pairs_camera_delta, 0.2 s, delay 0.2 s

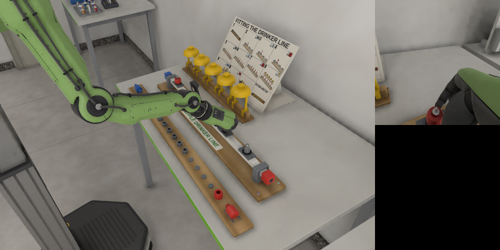R 136 4 1068, 18 40 90, 96 12 -25, 18, tips 14 24 124, 15 70 125, 7 44 65, -11 42 59. Base. Camera 786, -7 -77 -63

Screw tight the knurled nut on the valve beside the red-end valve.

position x=+0 y=-1 z=+0 rotation rx=-11.5 ry=-6.5 rz=-2.6 grip=+1 thumb thumb_x=+0 thumb_y=+0 thumb_z=+0 index index_x=+0 index_y=+0 index_z=+0 middle middle_x=-1 middle_y=-1 middle_z=+7 ring ring_x=+1 ring_y=-2 ring_z=+6 | base forward=+0 left=+0 turn_left=+0.0
